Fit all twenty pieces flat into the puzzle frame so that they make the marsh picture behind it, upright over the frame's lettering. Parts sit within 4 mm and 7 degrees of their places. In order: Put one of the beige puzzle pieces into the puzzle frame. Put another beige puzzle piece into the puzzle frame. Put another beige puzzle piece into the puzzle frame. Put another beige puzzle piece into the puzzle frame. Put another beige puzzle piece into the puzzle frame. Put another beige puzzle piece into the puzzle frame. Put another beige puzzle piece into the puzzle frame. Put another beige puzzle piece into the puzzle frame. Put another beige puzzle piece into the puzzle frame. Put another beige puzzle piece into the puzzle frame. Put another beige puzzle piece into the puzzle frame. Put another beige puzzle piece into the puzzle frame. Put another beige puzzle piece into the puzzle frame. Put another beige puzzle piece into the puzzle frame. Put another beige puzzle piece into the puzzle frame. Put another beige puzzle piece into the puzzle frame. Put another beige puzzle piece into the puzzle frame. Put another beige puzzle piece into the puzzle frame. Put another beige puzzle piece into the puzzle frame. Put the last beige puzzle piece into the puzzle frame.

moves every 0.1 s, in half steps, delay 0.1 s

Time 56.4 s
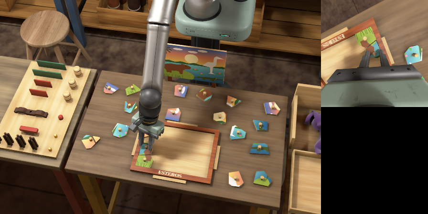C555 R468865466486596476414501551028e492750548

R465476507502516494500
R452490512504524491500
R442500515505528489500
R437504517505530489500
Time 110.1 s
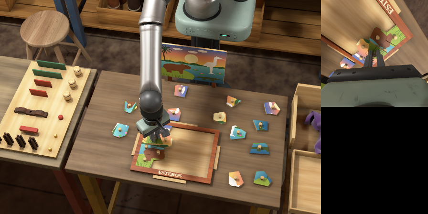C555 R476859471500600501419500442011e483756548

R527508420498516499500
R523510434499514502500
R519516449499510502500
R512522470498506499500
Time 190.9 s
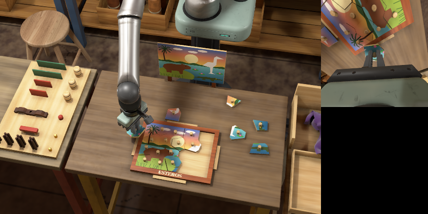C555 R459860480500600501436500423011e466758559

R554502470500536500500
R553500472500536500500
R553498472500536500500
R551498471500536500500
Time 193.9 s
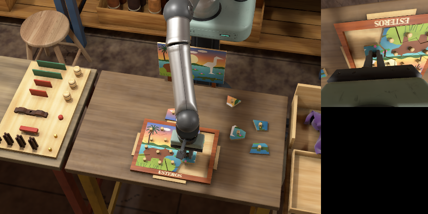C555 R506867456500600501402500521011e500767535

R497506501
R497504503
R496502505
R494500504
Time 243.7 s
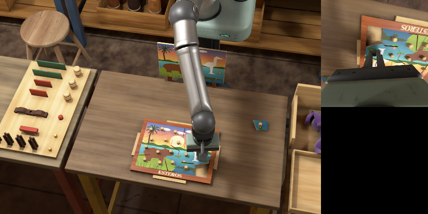C555 R518866454500600501400500497011e504768534

hold
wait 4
R500502500
R498504499
R498504499
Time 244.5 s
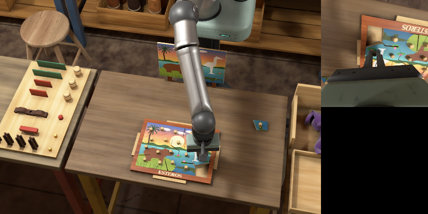C555 R519867454500600501400500497011e504768534

R500502500
hold
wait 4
R500502500
R502504501
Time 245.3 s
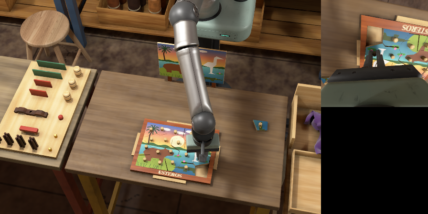C555 R519867454500600501400500497011e504769533

R502504501
R501504503
R501504503
hold
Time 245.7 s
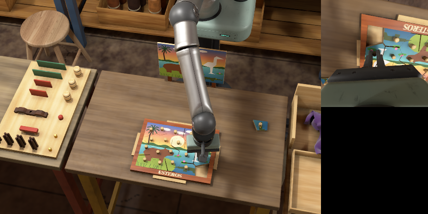C555 R519868454500600501400500497011e505769533

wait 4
R500500500500502500517
hold
hold
hold
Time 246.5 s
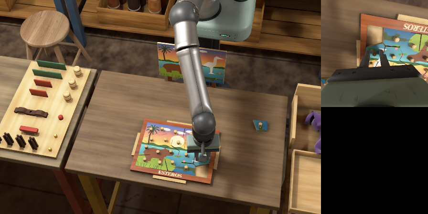C555 R519869454500600501400500498028e505769533

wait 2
R500498500
R500494500
R500482500
R500472500500498500500
R506468502500494500500
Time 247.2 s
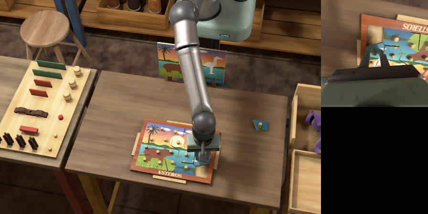C555 R519867454500600501400500498028e505768534

R514470508500490500500e496478509
R528480516500480500500e498478510
R538490522500472500500e502478510
R546496526500468500500
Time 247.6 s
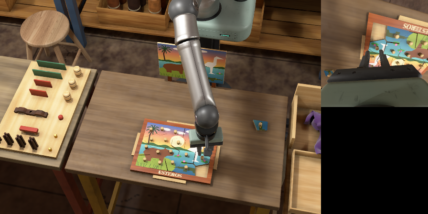C555 R522861456500600501401500489028e504763536

R547498528500466500500
R547502528500466500500
R549504529500466500500
R550502530500464500500
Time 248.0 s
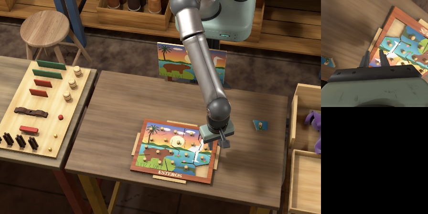C555 R532860462500600500407500464028e506759537

R552502531500464500500
R552502532502466501500
R548500531500466500500
R548498531500466500500
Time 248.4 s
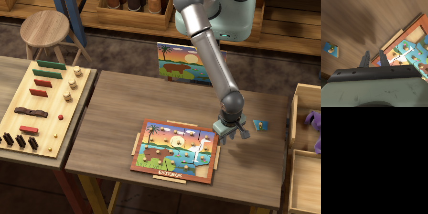C555 R541861469500600500418500443028e509755539

R550498532500466500500
R550500530500464500500
R547502528501464498500
R548502526503466499500e507502499
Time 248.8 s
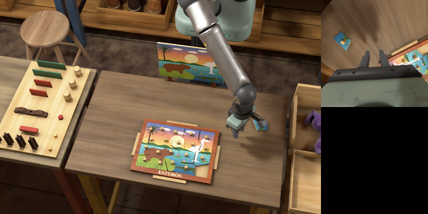C555 R553861476499600500439499421028e512752540

R551502528502466501500e512502496
R553502529500466500500e516500498
R550504530500466500500e516500498
R545504527500466500500
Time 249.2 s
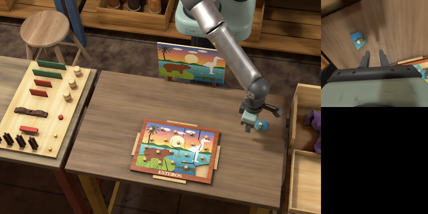C555 R564861483499600501461500408028e514753539

R543506527500468500500
R535510521500476500500
R524516514500484500500
R510518508
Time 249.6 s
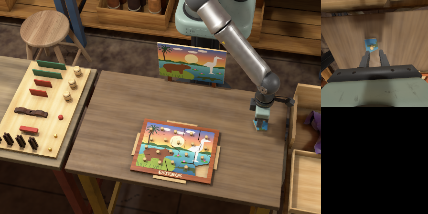C555 R572862488499600500482500402028e518753538

R503516503500498500500
R499510502
hold
R498500499
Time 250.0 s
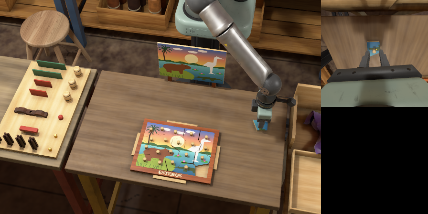C555 R574866489499600500487500401028e519754538

hold
hold
hold
R503502499
R503506499
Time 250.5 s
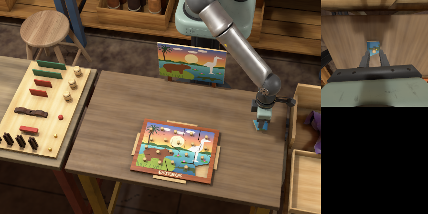C555 R574866489499600500487500401028e519754538

R502512501
R501518503
R499518502
R498514499
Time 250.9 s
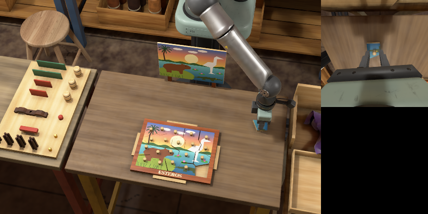C555 R574869490499600500487500401028e520756537

hold
R500504500
hold
hold
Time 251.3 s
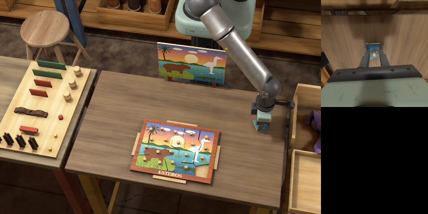C555 R574871489499600500487500401028e520757536

hold
R500498500500500500496
hold
R500500500500500500496
hold
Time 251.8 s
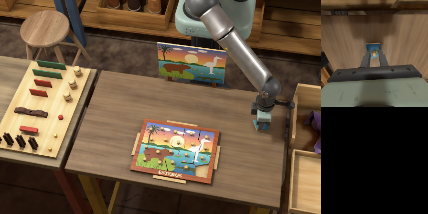C555 R574870489499600500487500401024e520757536

R500500500500500500496
hold
R500500500500500500496
hold
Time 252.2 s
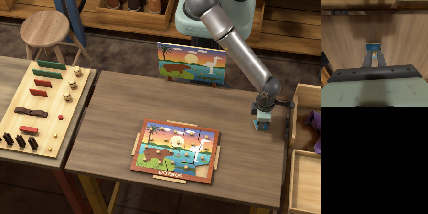C555 R574870489499600500487500401016e520757536

R500500500500500500497
hold
R500500500500500500497
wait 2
R500498500
R500494500
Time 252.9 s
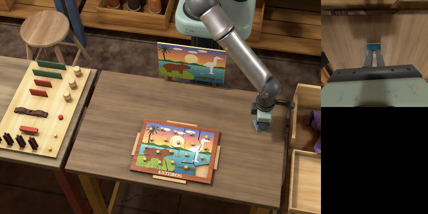C555 R574870489499600500487500401011e520757536

R499482502
R499470502
R498462499500502500500
R493460495500504500500
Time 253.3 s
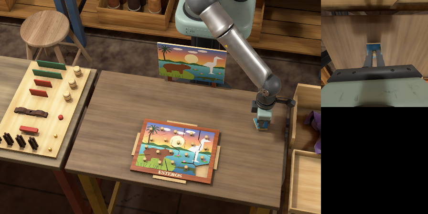C555 R574868490499600500487500401011e519754538

R484468487500512500500
R474478478500522500500
R464488472500528500500
R457496469500532500500
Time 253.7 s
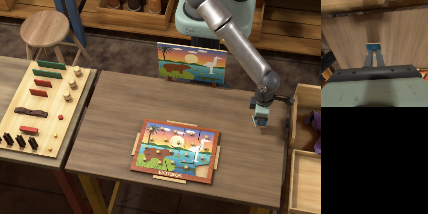C555 R571860487499600500478500403011e518751540

R452500465500536500500e480512496
R453502463500536500500
R453502463500536500500
R454500465500536500500
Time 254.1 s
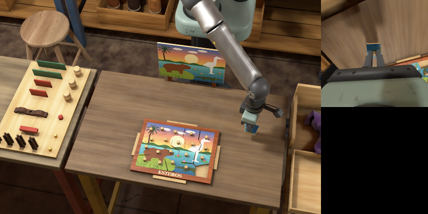C555 R561859479499600500453500412011e514753539

R456498466500536500500
R456498464500536500500
R454500464500536500500
R454502465500536500500
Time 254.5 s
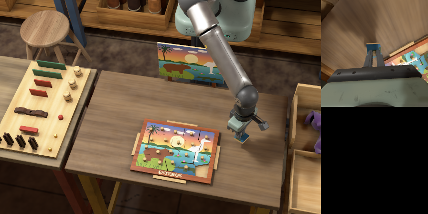C555 R552859472499600501431500428011e512755538

R454500465500536500500
R454498464500536500500
R454500464500536500500
R454500465500536500500
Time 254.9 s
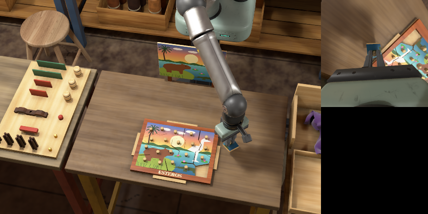C555 R542859463500600501414501450011e510759537

R454500465500536500500
R454502465499536502500
R456500464499536502500
R454500464498536499500
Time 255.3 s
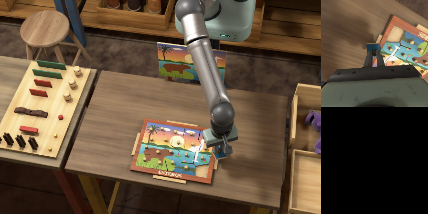C555 R532859456500600501403500476011e510764534

R454500465498534499500
R455500468500534500500
R464504472500530500500
R471512477500524500500
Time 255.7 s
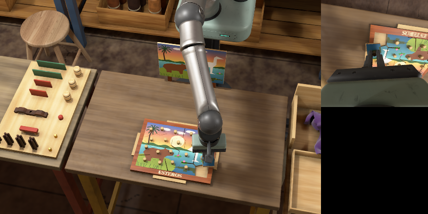C555 R522859448501600501400501502011e509771532

R480520485500516500500
R490526494
R495526496499502502500
R499522497
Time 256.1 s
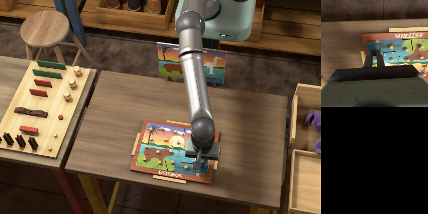C555 R518863444501600501401501515011e510778530

R503512499
hold
R500500500
hold
